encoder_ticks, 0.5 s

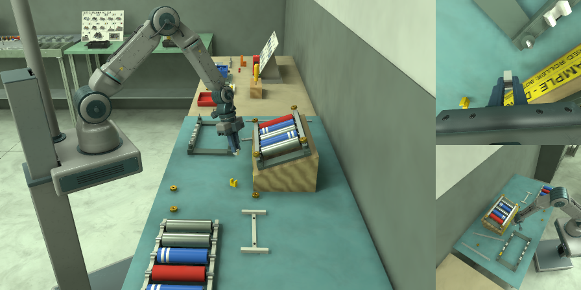R joints 2 43 -11 109 -21 22 -95, 552 -154 912, 8 -28 -96, 97 26 1, 13. Torso joints 613. Base. Camera -188 -1313 1637, 44 77 -46, 86 -51 -3
2070,2543,1919,3290,1809,2296,964,13,613,0,0,2048

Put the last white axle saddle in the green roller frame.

1858,2505,1832,3321,1964,2442,1274,7,614,0,0,2048
